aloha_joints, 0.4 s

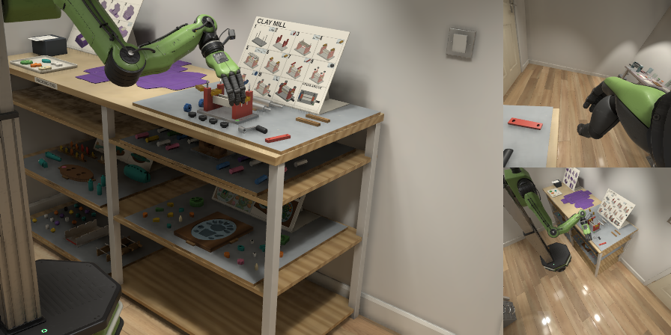R joints 6 46 105 -112 108, 418 -520 157, 19 -18 -96, -33 -94 12, 35, tips 15 22 124, 21 72 126, 4 72 125, -12 73 122. Torso joints 818. Base. Camera -697 -1829 652, 62 69 -38, 75 -66 3
[0.107, 0.799, 1.830, -1.953, 1.879, 0.36, 0.015, 0.022, 0.124, 0.021, 0.072, 0.126, 0.004, 0.072, 0.125, -0.012, 0.073, 0.122, 0.818, 0.000, 0.000, 0.000]

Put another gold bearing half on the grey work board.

[0.106, 0.801, 1.835, -1.956, 1.877, 0.37, 0.015, 0.022, 0.124, 0.021, 0.072, 0.126, 0.004, 0.072, 0.126, -0.012, 0.073, 0.122, 0.818, -0.004, 0.000, 0.032]
